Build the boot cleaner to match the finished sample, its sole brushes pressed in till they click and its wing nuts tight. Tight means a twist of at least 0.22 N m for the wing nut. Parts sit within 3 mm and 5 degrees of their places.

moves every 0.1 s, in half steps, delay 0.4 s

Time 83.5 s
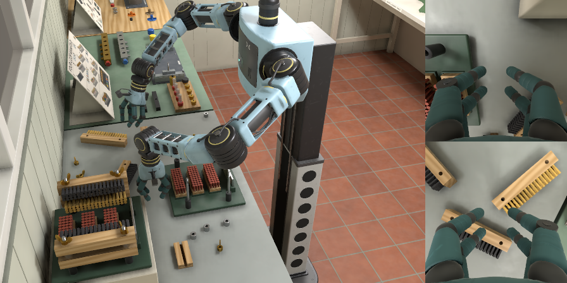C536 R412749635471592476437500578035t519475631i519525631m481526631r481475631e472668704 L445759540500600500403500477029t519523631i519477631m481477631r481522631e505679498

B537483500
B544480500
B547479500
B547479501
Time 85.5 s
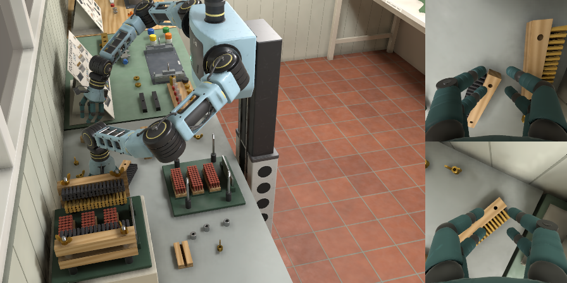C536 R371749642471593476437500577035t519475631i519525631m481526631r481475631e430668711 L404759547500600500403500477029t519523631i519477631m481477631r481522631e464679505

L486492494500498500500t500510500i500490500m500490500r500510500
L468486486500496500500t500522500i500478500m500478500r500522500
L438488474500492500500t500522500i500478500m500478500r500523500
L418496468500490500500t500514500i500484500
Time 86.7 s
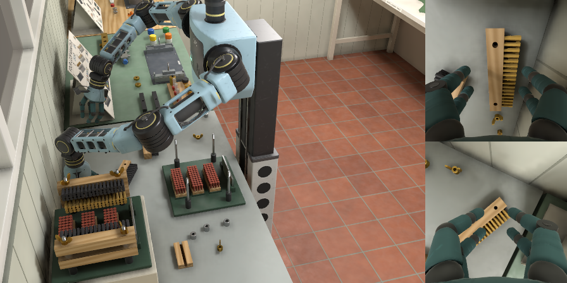C536 R371749642471592476437500577035t519475631i519525631m481526631r481475631e430668711 L385759539501600500405501469077t519547631i519453631m481454631r481547631e455679517

hold
L504516498
L506534498
L506546500
L504546500
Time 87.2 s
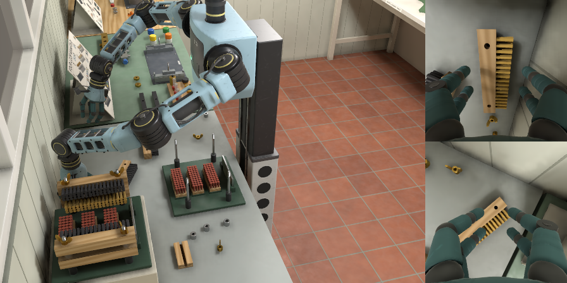C536 R371749642471592476437500577035t519475631i519525631m481526631r481475631e430668711 L383760538500600500405500468077t519547631i519453631m481454631r481547631e453680520

L504538500500500502500
L502526500
hold
hold
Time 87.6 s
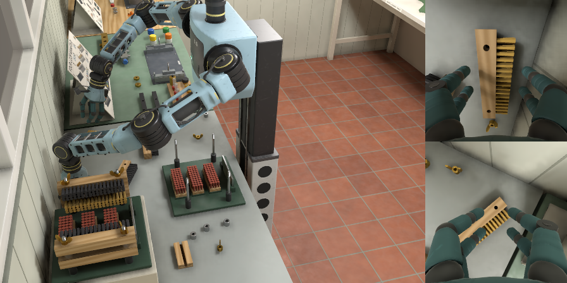C536 R371749642471592476437500577035t519475631i519525631m481526631r481475631e430668711 L383764538500600500405500469077t519547631i519453631m481454631r481547631e453681522

L504500498
hold
hold
hold
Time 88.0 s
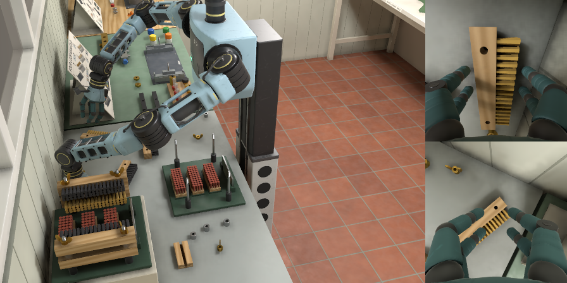C536 R371749642471592476437500577035t519475631i519525631m481526631r481475631e430668711 L383770539500600500405500468077t519547631i519453631m481454631r481547631e452684526

hold
L504496500
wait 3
Lt500494500i500506500m500505500r500495500
Lt500488500i500512500m500511500r500489500
Lt500488500m500511500r500489500
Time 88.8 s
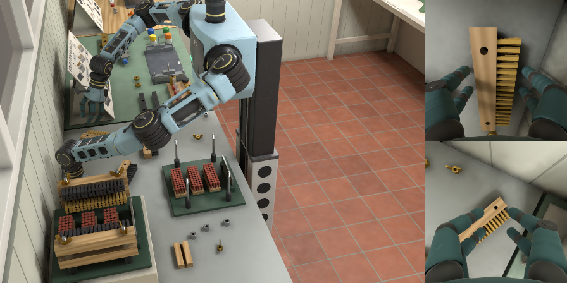C536 R371749642471592476437500577035t519475631i519525631m481526631r481475631e430668711 L383770538500600500405500469077t519547631i519453631m481454631r481547631e452684525

Lt500488500i500512500m500511500r500489500
Lt500488500i500512500m500512500r500488500
Lt500501500i500499500m500499500r500488500
Lt500495499i500508499m500508499r500493499
Lt500485497i500524495m500524495r500480495
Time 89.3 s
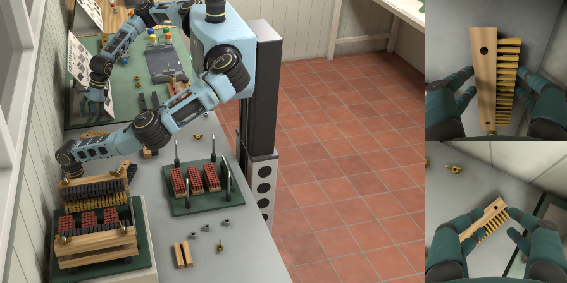C536 R371749642471592476437500577035t519475631i519525631m481526631r481475631e430668711 L383770538500600500405500468058t519536631i519462631m481462631r481539631e452684525

Lt500477493i500538488m500538488r500468489
Lt500475492i500539486m500539486r500465487
Lt500476493
L504490498m500538487
L504482498i500538487
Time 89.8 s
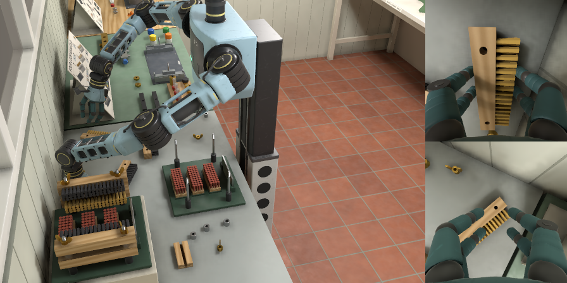C536 R371749642471592476437500577035t519475631i519525631m481526631r481475631e430668711 L383770539500600500405500469052t519533631i519465631m481464631r481532631e452684525

L504466500
L504454500
L504444500
L504444498
L504458498
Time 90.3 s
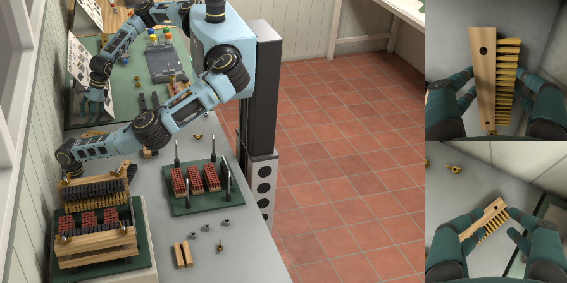C536 R371749642471592476437500577035t519475631i519525631m481526631r481475631e430668711 L383768538500600500405499469051t519532631i519465631m481465631r481532631e453683524

hold
hold
hold
L504498500
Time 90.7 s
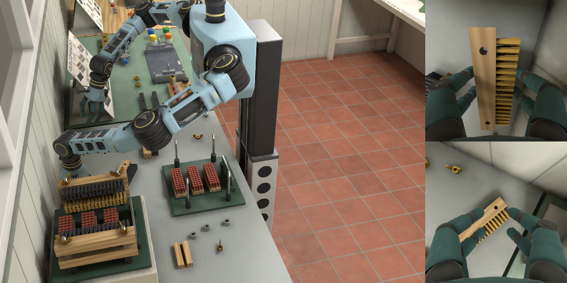C536 R371749642471592476437500577035t519475631i519525631m481526631r481475631e430668711 L383760538499600500405499468051t519532631i519465631m481465631r481532631e453680519

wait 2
L524482508500534500500
L548464520500570500500
L582448534500598500500
L610442546500610500500
